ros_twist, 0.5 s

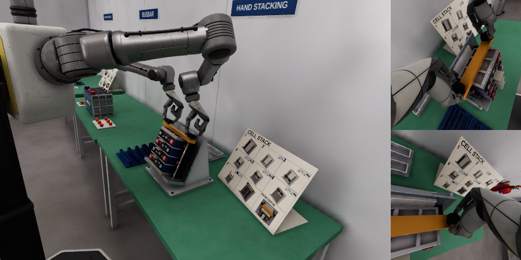R 520 -321 279, -39 12 -91, 56 -75 -34, 18, tips 15 27 134, 17 73 135, 7 48 68, -12 47 60. L 580 -119 280, -39 13 -91, -56 76 34, 18, tips 15 -28 134, 16 -75 135, 7 -49 68, -11 -47 60. Base. Camera -230 -896 682, 74 55 -38, 62 -78 7

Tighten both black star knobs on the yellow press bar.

right_twist: {linear: {x: 0.000, y: -0.001, z: 0.000}, angular: {x: -0.14, y: 0.04, z: -0.31}}
right_gripper: {position: 0.003}
right_thumb: {thumb_x: 0.000, thumb_y: 0.000, thumb_z: 0.000}
right_index: {index_x: 0.000, index_y: 0.000, index_z: 0.000}
right_middle: {middle_x: 0.000, middle_y: 0.000, middle_z: 0.000}
right_ring: {ring_x: 0.000, ring_y: 0.000, ring_z: 0.000}
left_twist: {linear: {x: 0.000, y: -0.001, z: 0.000}, angular: {x: -0.14, y: 0.05, z: -0.31}}
left_gripper: {position: 0.002}
left_thumb: {thumb_x: 0.000, thumb_y: 0.000, thumb_z: 0.000}
left_index: {index_x: 0.000, index_y: 0.000, index_z: 0.000}
left_middle: {middle_x: 0.000, middle_y: 0.000, middle_z: 0.000}
left_ring: {ring_x: 0.000, ring_y: 0.000, ring_z: 0.000}
cmd_vel: {linear: {x: 0.000, y: 0.000}, angular: {z: 0.000}}
